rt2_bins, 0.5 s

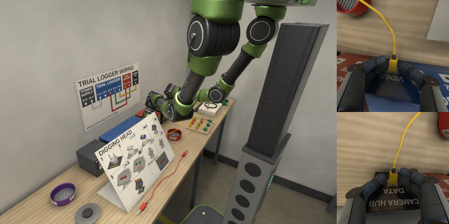R 612 -194 64, 8 13 -99, -38 92 9, 31, tips 0 -25 145, 12 23 146, -12 23 146. L 562 54 63, 13 -13 -98, -19 97 -15, 31, tips 0 24 145, 12 -23 147, -12 -26 146. Base. Camera -225 757 766, 58 -66 -47, -74 -67 4

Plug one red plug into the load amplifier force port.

0 115 128 155 134 128 119 193 128 128 128 128 128 128 128 128 128 119 126 169 124 121 126 193 128 128 128 128 128 128 128 130 129 128 128 128
